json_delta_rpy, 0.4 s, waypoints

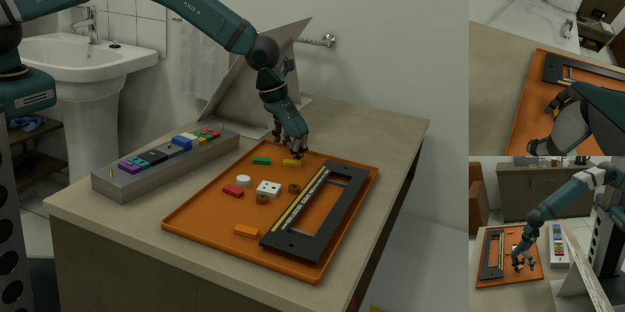R 294 -666 31, 37 22 -90, -31 -89 -34, 35, tips 15 13 124, 15 81 126, 7 43 74. Base. Camera -664 -1007 475, 81 40 -43, 47 -88 6

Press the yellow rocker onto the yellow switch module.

{"arm": {"position": {"x": -5.3, "y": -2.5, "z": -0.3}, "thumb": {"thumb_x": 0.0, "thumb_y": -0.2, "thumb_z": 0.0}, "index": {"index_x": 0.0, "index_y": 0.3, "index_z": 0.0}, "middle": {"middle_x": 0.0, "middle_y": 0.0, "middle_z": 0.1}}, "base": {"forward": -0.1, "left": 0.0, "turn_left": 0.0}}
